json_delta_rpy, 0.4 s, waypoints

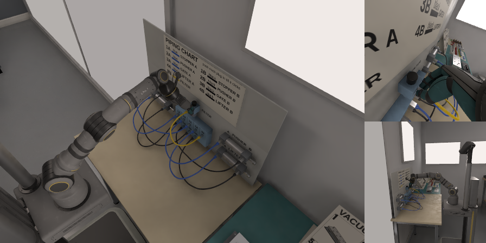R 647 -67 234, 41 8 -91, 0 -100 -9, 6, tips 14 29 104, 18 47 104, 5 49 105. Base. Camera 108 -642 1058, 43 50 -75, 76 -65 1

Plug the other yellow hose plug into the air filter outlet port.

{"arm": {"position": {"x": 1.0, "y": -0.6, "z": -1.9}, "rotation": {"roll": 0.3, "pitch": 0.3, "yaw": 0.0}, "grip": 0.00, "thumb": {"thumb_x": -0.8, "thumb_y": 0.1, "thumb_z": 0.0}, "index": {"index_x": 0.0, "index_y": -0.9, "index_z": 0.0}, "middle": {"middle_x": 0.0, "middle_y": -1.0, "middle_z": 0.0}}, "base": {"forward": -0.1, "left": 0.0, "turn_left": 0.0}}
